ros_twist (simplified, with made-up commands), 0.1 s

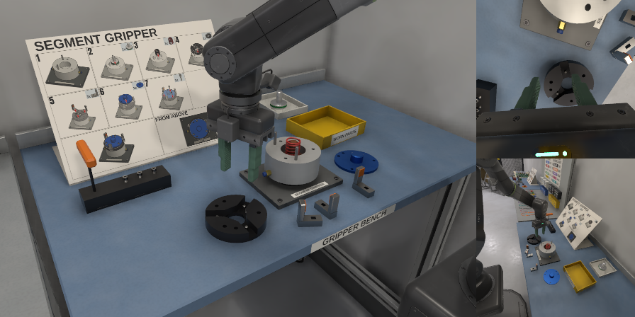R 460 246 82, 0 0 -100, -93 -37 0, 50. Base. Camera -38 579 459, 72 -48 -51, -55 -84 1

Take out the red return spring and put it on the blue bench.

twist: {linear: {x: 0.013, y: -0.194, z: 0.126}, angular: {x: 0.02, y: 0.00, z: 1.67}}
gripper: {position: 0.050}
cmd_vel: {linear: {x: 0.000, y: 0.000}, angular: {z: 0.00}}
